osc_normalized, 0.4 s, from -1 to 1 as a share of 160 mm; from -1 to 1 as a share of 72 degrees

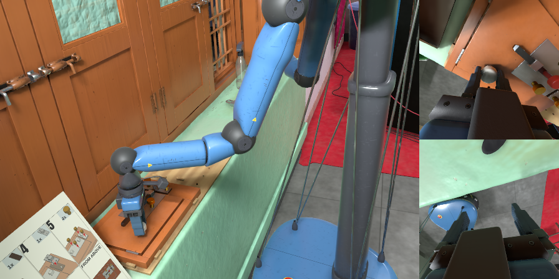R 379 -481 133, 0 0 -100, 0 -100 0, 94. L 408 538 70, 0 0 -100, 50 -87 0, 34. Base. Camera -230 1166 791, 45 -76 -47, -88 -47 -9

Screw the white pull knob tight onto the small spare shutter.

[0.000, 0.000, 0.000, 0.000, 0.000, 0.000, -1.00, 0.003, -0.005, -0.001, -0.002, -0.001, -0.715, 0.97, -0.001, 0.000, 0.001]
